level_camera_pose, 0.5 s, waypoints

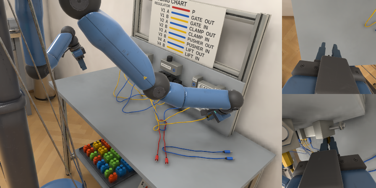R 368 602 941, -9 76 64, 52 59 -62, 11. L -306 574 1356, 30 94 17, 48 0 -88, 25. Base. Camera 702, 4 48 88, 100 -8 0
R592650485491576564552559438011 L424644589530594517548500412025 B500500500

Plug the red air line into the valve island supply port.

R592650484491576564552559438025 L423644589
